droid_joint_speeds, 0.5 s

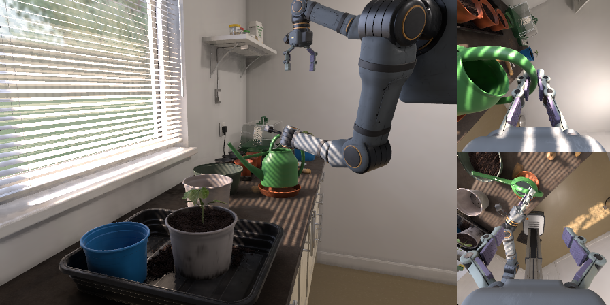R joints 96 -22 20 3 -116 23, 626 15 498, 0 0 -100, 0 -100 0, 106. L joints 10 -9 84 -116 35 -2, 666 29 242, 82 -57 -10, -10 -31 95, 13. Torso joints 944. Camera -396 807 425, 89 -42 -19, -43 -90 -1

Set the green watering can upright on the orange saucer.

[0.00, 0.00, 0.00, 0.00, 0.00, 0.00, 0.00, 0.00, 0.00, -0.09, 0.12, -0.04, -0.15, 1.00, 0.000]
